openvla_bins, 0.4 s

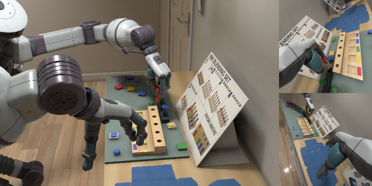R -63 134 750, 3 88 47, 74 -34 59, 119, tips 21 -14 152, 30 130 154, 6 130 155. L 84 1 1342, 4 88 46, -65 -33 69, 2, tips 21 -41 153, 25 -72 154, 9 -54 80. Base. Camera 763, -3 -88 -48

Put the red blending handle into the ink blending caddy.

128 128 128 128 128 128 255 128 128 128 128 128 128 128 128 128 115 136 121 129 157 143 0 128 128 128 128 128 128 128 127 127 128 128 128
